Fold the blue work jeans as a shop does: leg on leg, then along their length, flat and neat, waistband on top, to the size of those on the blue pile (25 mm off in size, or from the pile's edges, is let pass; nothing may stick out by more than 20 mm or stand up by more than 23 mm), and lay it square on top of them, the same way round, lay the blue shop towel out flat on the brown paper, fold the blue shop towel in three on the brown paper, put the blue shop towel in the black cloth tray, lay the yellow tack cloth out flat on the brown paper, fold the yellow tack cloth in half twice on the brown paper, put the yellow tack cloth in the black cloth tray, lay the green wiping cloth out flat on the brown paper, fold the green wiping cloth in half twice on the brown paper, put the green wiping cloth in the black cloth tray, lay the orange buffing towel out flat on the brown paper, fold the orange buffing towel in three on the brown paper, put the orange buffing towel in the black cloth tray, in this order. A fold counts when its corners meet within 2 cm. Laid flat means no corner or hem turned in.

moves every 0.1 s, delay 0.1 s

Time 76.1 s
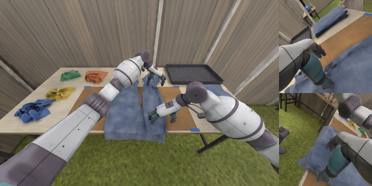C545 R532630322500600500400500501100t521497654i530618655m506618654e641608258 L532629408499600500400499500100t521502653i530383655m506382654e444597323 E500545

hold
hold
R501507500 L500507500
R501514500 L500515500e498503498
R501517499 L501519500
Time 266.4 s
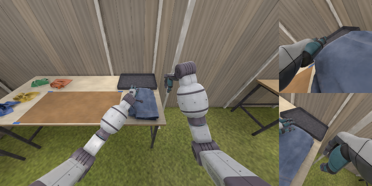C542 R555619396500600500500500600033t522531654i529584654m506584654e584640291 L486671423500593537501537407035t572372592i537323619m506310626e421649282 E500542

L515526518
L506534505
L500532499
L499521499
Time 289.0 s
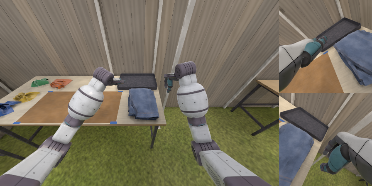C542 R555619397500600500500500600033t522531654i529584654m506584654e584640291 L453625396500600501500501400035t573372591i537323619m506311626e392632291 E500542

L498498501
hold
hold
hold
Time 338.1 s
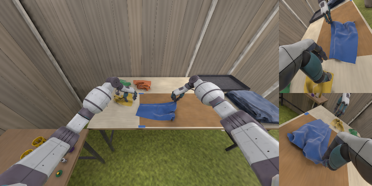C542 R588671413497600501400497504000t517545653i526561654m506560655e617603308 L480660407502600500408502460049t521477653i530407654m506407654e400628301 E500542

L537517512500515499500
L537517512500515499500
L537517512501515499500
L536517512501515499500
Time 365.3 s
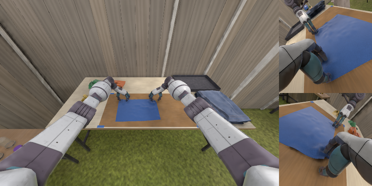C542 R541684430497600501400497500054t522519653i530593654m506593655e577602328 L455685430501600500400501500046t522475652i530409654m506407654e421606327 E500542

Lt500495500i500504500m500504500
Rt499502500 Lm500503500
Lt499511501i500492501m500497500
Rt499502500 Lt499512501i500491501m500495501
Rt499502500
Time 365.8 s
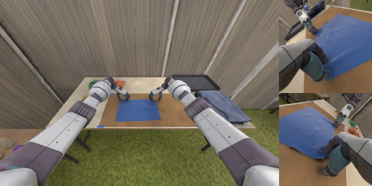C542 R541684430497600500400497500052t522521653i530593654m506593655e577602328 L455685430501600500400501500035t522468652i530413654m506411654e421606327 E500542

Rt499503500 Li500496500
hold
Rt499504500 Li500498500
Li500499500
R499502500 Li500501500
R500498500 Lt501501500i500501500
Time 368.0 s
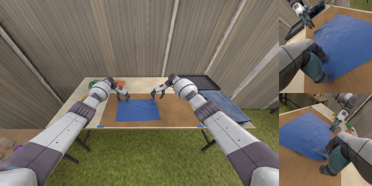C542 R545674428493600500400493503049t521524653i530593654m506593655e589604323 L455684429500600500400500500052t521479653i530406654m506406655e421606327 E500542

R482505503501506507500
R483507502501505507500 Lt500499499
R483505503501505507500
R484507502501506507500
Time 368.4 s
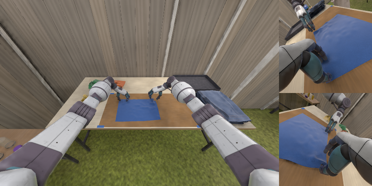C542 R537677429483598502402483511049t521524653i530593654m506593655e587608321 L455684429500600500400500500052t522478653i530406654m506406655e421606327 E500542

R488507501501504505500
R495507500
R499507501 Lt500500501
R500508500
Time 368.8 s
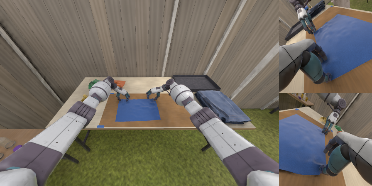C542 R532679429476597504404476517049t521524653i530593654m506593655e585612320 L455684429501600500400501500051t522478653i530406654m506406655e421606327 E500542

R500508500
R500508500
R502505502
R505504504 Lt500501500
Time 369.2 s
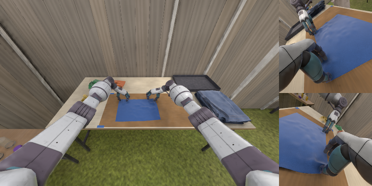C542 R532682430476597505404476517049t522524653i530593654m506593655e583612320 L455684430500600500400500500051t522478653i530406654m506406655e421606327 E500542

R506504506t499498500 Lt500501500
R507504507
R507503507t498495501
R508503506t498494501
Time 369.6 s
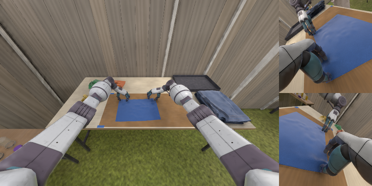C542 R534683432476597505404476517045t523527653i530593654m506593655e581609323 L455684430500600500400500500051t521478653i530406654m506406655e421606327 E500542

R508503506t498493501
R508503507t498492501
R505503505t498491501
hold
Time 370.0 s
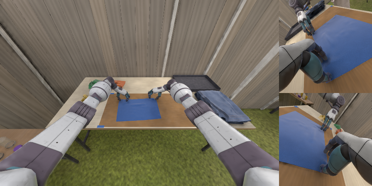C542 R537683435476597505404476517046t522527653i530593654m506593655e577605327 L455684430500600500400500500051t521478653i530406654m506406655e421606327 E500542

Rt498491500
R502504500
hold
Rt499494500m500499500 Lm500501500
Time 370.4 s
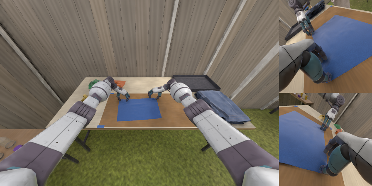C542 R537682435476597505404476517049t521524653i530593654m506593655e577604328 L455684430500600500400500500051t521478653i530406654m506406655e421606327 E500542

R502499500t500498500 L500496501t500496500i500504500m500504500
R502493500t501504500i500497500m500498500 L500490501t500495499i500503500m500502499
R502486498500501500500t500502500i500498500m500498500 L501484501500499500500t501486498i500508499m500504499
R502482496500502500500t500501500i500499500m500499500 L503482499500498500500t501481496i500511498m500506498
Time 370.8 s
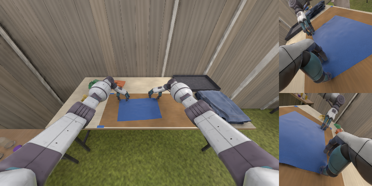C542 R538681434477597504404476517049t521522653i530592654m506592655e579605326 L455683429500600500400500500046t521475653i530409654m506409654e420607326 E500542

R507484489499506498500t501507499i500496499m500497499e535512480 L507483496500495500500t500502501i500500501m500501501
R512486482498510496500t500501500i500499500m500499500 L512484494500491500500i500496501m500499501
R516485478498512496500t500502500i500499500m500499500 L516482493500488500500
R518483475498513496500t500497501i500502501 L518480492500486499500
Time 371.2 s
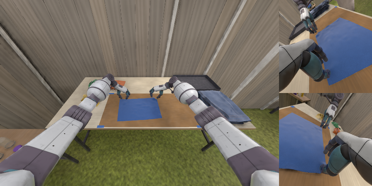C542 R541674430481598505405481526041t522528652i530589654m506589654e594610317 L458675428500600500400500492037t522469653i530412655m506411654e415611322 E500542

R519481473498514495500t500499500m500501500 L519479491500485499500t500501500
R518481471498515495500i501500500 L519481491500485500500
R517482471498515496500t500501500i500499500 L519482491500485500500
R517485470497516497500i500499500 L519484491500484499500
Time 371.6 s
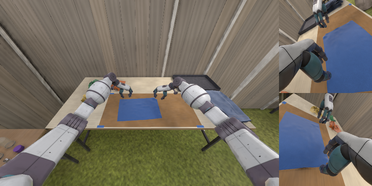C542 R549666419491599505412489546044t522526653i530590655m506590654e615612302 L466666425499600500405499470043t521473653i530410655m506410654e409618314 E500542

R516487468497516498500 L518487492500484499500e493511488
R515487467498516499500 L517488492500484500500
R515487468498516499500 L516487492500484500500
R515487468497516499500 L516486492500484499500
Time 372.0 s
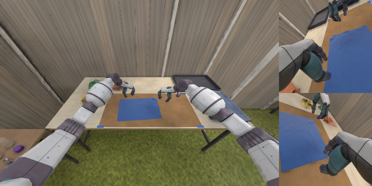C542 R556659405496600504426495567043t522527653i530590655m506590654e630610288 L474659421499600500415499448043t521473653i530410655m506410654e406623309 E500542

R516488467497516498500 L516487491500484499500
R516488467498516498500e525487473 L516488491500484500500
R514489472498514499500 L514489493500486500500
R508494484498508499500 L508494496500492500500
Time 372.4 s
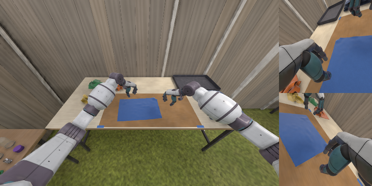C542 R563653391499600502444498583043t522527653i530589655m506590654e642606275 L481653417500600500430500428043t521473653i530410655m506410654e407627306 E500542

R502499496
L500501502
hold
hold
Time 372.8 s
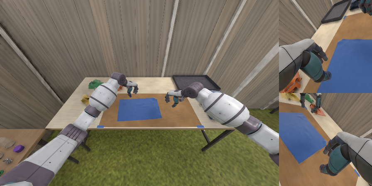C542 R565651386500600500450500587043t522527653i530589655m506590654e645604272 L483651416500600500436500423043t521473653i530410655m506410654e408628305 E500542

hold
R501500498 L501499498
L501500498
hold
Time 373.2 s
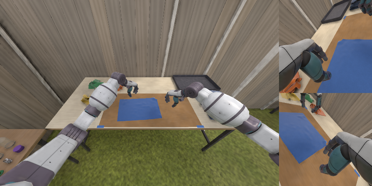C542 R565651386500600500450500587043t522527653i530589655m506590654e645604272 L483651416500600500436500423043t521473653i530410655m506410654e408628305 E500542

hold
hold
R502501500500502500500 L517508503
R504503500500503500500 L533516505
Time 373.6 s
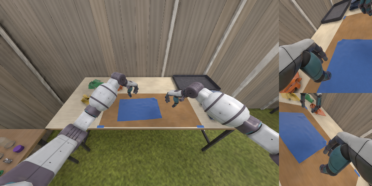C542 R565651386500600500450500587043t522527653i530589655m506590654e645604272 L483651416500600500436500423043t521473653i530410655m506410654e408628305 E500542

R506504501500504500500 L541520506
R506503502500504500500 L540519506
R504503502500504500500 L539519506501501500500
R503503501500504500500 L538520505
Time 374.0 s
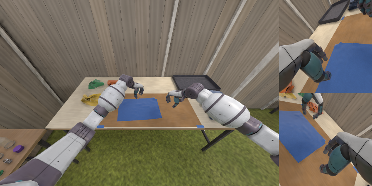C542 R567653386500600500455500589043t522527653i530589655m506590654e645604271 L499658418500600499436500423043t521473653i530410655m506410654e420629308 E500542

R504503500501504500500 L538519505
R504503501501504500500 L539519505
R504503501500504500500 L539519505
R505503501500504500500 L538520506
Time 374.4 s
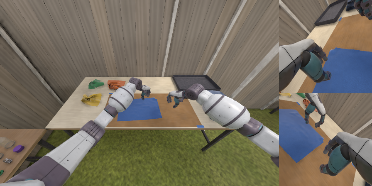C542 R569654387500600500461500592043t522527653i530589655m506590654e645605270 L516667421500600499435500424043t521473653i530410655m506410654e433630311 E500542

R505503501500504500500 L535520507501501500500
R505504501500505500500 L530521507
R506503502500506500500 L520522507
R506504502500507500500 L510522507
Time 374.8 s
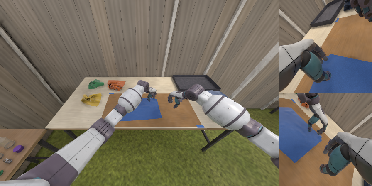C542 R571655388500600500467500594043t522527653i530589655m506590654e645606269 L531675424500600500434500425043t521473653i530410655m506410654e446628314 E500542

R505503502500506500500 L504517505
R504502501500505500500 L502512502
R504501501500504500500 L501508500
R502502501500504500500 L500507499
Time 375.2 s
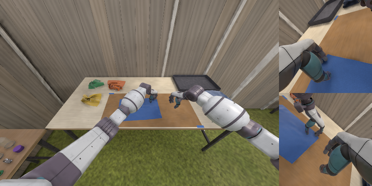C542 R573656388500600500476500597043t522527653i530589655m506590654e645607268 L534683426500600500434500425043t521473653i530410655m506410654e451627314 E500542

R501501501 L500504500
hold
hold
hold
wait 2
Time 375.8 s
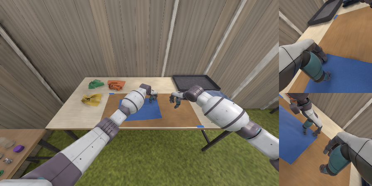C542 R574657389500600500479500598043t522527653i530589655m506590654e644608268 L534684426500600500434500425043t521474653i530410655m506410654e452627314 E500542

R500499501
hold
R499500501
hold
hold
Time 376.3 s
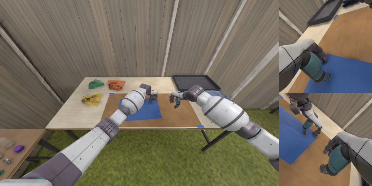C542 R574657389500600500479500598043t522527653i530589655m506590654e644608268 L534684426500600500434500425043t521474653i530410655m506410654e452627314 E500542

L498501499t500498500i500502500m500502500
L497501497t500495500i500505500m500505500
L496501496t500495500
L497501496t500496500i500505500m500505500
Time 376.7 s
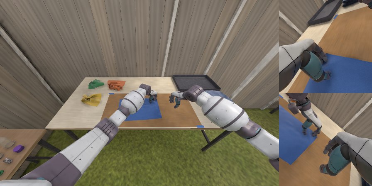C542 R574657389500600500479500598043t522527653i530589655m506590654e644608268 L533684425500600500434500425036t521470653i530413655m506413654e451628313 E500542

L497501496t500497500i500505500m500505500
L496501496t500497500i500505500m500505500
L496501496t500497500i500505500m500505500
L496501496t500497500i500505500m500505500
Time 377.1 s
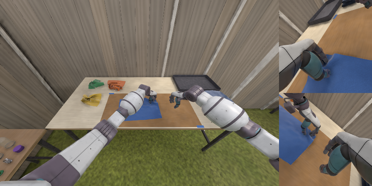C542 R574657389500600500479500598043t522527653i530589655m506590654e644608268 L532684423500600500434500425025t522464653i530419655m506419655e449629312 E500542

L497501497t500497500i500505500m500505500
L497501497i500505500m500505500
Lt500498501i500505500m500505500
Lt500498501i500505500m500505500
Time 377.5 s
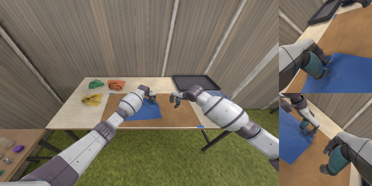C542 R574657389500600500479500598043t522527653i530589655m506590654e644608268 L530684422500600500434500425014t522460653i530425655m506425655e447631311 E500542

Lt499497501i500505500m500505500
Lt499495500i500506500m500505500
Lt500494500i500506500m500505500
Lt500493500i500506500m500505500
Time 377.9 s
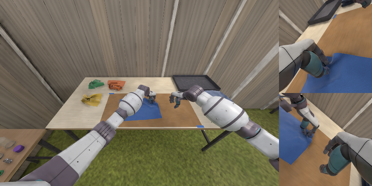C542 R574657389500600500479500598043t522527653i530589655m506590654e644608268 L530684422500600500434500425005t521457654i530431655m506431655e447631311 E500542

Lt500494500i500506500m500505500
Lt500493499i500506499m500506500
Lt500494498m500502499
Lt501483495i499511496m500505498
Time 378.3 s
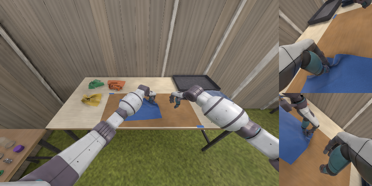C542 R574657389500600500479500598043t522527653i530589655m506590654e644608268 L530684422500600500434500425000t521454655i530435656m506437655e447631311 E500542

Lt502473491i499518493m501508496
Lt503468488i499521491m501509495
hold
hold
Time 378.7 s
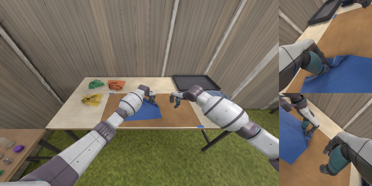C542 R574657389500600500479500598043t522527653i530589655m506590654e644608268 L530684422500600500434500425000t521452654i529435656m506438654e447631311 E500542

Lm501508496
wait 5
L500501500
L500500500
L500498501
L500495501
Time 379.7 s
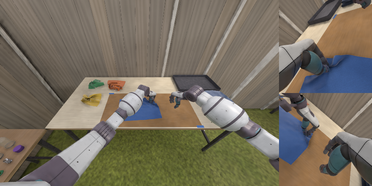C542 R574657389500600500479500598043t522527653i530589655m506590654e644608268 L530684422500600500434500425000t520452654i527435656m507438654e447631310 E500542

L501490500
L500486499
L499483499
L499482499
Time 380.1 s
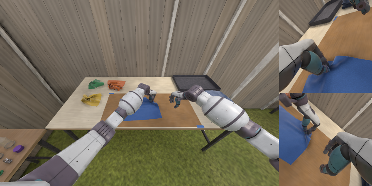C542 R574657389500600500479500598043t522527653i530589655m506590654e644608268 L530679422500600501434501425000t520452654i527435655m507438654e446630311 E500542

L499481498
L499481498
L499483499
L499490500
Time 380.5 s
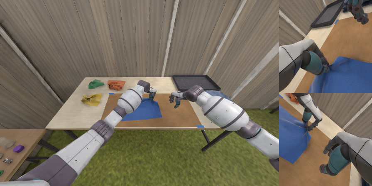C542 R574657389500600500479500598043t522527653i530589655m506590654e644608268 L530671421500600501434501425000t520452654i527435655m507438654e444629312 E500542

L500497499
hold
L500500500
hold
hold
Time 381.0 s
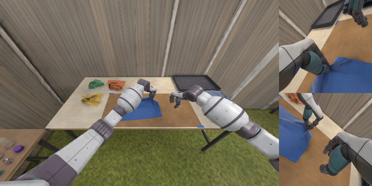C542 R574657389500600500479500598043t522527653i530589655m506590654e644608268 L530669421500600500434500425000t520452654i527435655m507438654e444629312 E500542

L500501501
L499501501
hold
hold
hold
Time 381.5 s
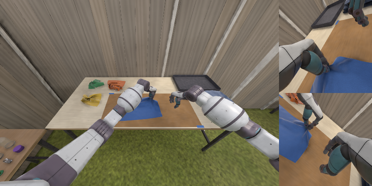C542 R574657389500600500479500598043t522527653i530589655m506590654e644608268 L529669421500600500434500425000t520452654i527435655m507438654e444629312 E500542

hold
L498504498505500496500
L496507495510500492500
L493509492511500490500
L493507493512500490500e479521474
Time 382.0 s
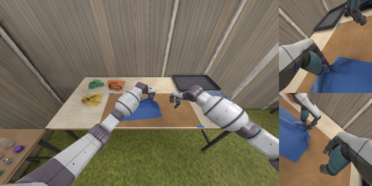C542 R574657389500600500479500598043t522527653i530589655m506590654e644608268 L529671420508599509435512425000t520452654i527435655m507438654e440633307 E500542

L494508493510500491500
R501501500 L494510493508500493500
L495511493505500496500
L494511493502500498500
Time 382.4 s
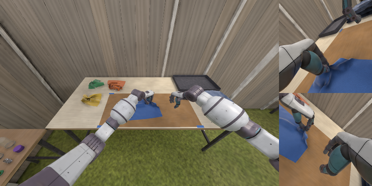C542 R574657389500600500479500598043t522527653i530589655m506590654e644608268 L527674418519596523437529428000t520452654i527435655m507438654e433641297 E500542

L494510494
L494511494499500500500
L496510496496500503500
L499509498492500507500
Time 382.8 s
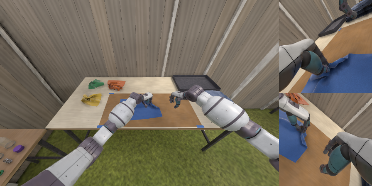C542 R574657389500600500479500598043t522527653i530589655m506590654e644608268 L524679415519596522437529428000t520452654i527435655m507438654e430644293 E500542

L501508500490500509500
L501509500489500509500
L500504500493500506500
L499500500
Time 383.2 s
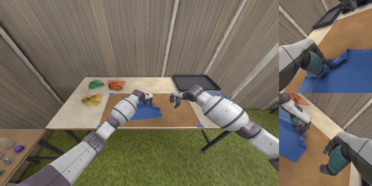C542 R574657389500600500479500598043t522527653i530589655m506590654e644608268 L524683414508599508435512425000t520452654i527435655m507438654e433640299 E500542

L499500500
hold
hold
hold
hold
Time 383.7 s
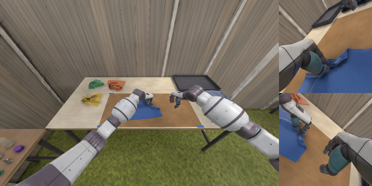C542 R574657389500600500479500598043t522527653i530589655m506590654e644608268 L524683414507599508435510425000t520452654i527435655m507438654e434639301 E500542

hold
hold
L504500505499500501500
L509500510498500502500
L512499513498500502500
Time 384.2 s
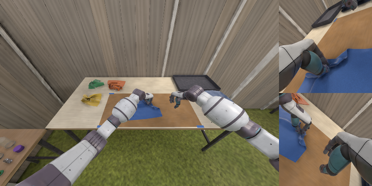C542 R574657389500600500479500598043t522527653i530589655m506590654e644608268 L524683415506600507435510425000t520452654i527435655m507438654e435638302 E500542

L511499513498500502500
L510500512497500502500
L510499511498500502500
L510500511498500502500
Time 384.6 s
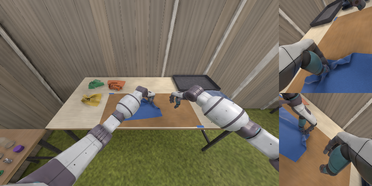C542 R574657389500600500479500598043t522527653i530589655m506590654e644608268 L529683420503600503434505425000t520452654i527435655m507438654e442633308 E500542

L510499510498500502500
L506499507
hold
hold
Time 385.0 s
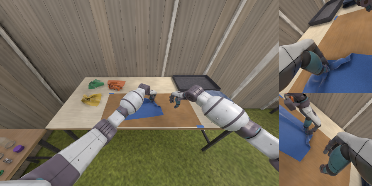C542 R574657389500600500479500598043t522527653i530589655m506590654e644608268 L532682424501600500434501425000t520452654i527435655m507438654e448628313 E500542

hold
hold
hold
hold
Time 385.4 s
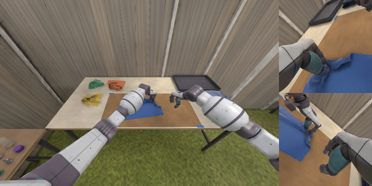C542 R574657389500600500479500598043t522527653i530589655m506590654e644608268 L532682424501600501434501425000t520452654i527435655m507438654e449629313 E500542

L500502500
L500504501
L500505500
L500504500
